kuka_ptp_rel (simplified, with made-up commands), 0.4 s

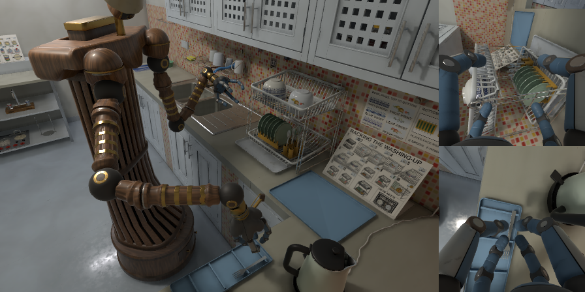R joints 69 68 -86 83 73 -71 88, 772 -511 125, 32 17 -93, 27 -96 -9, 24, tips 0 -22 179, 22 0 179, 0 22 179, -22 0 179. L joints 62 5 -3 135 81 -106 10, 498 409 323, 78 -55 -32, -61 -52 -59, 130, tips 0 75 179, 74 0 179, 0 -75 179, -74 0 179. Torso joints 406. Base. Camera 799 -1179 980, -20 82 -54, 97 24 0

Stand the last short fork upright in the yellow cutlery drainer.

R: PTP_REL {A1 -2.83, A2 -2.09, A3 2.45, A4 -10.99, A5 4.50, A6 -2.31, A7 1.33}
R: GRIP(24.3)
L: GRIP(130.1)
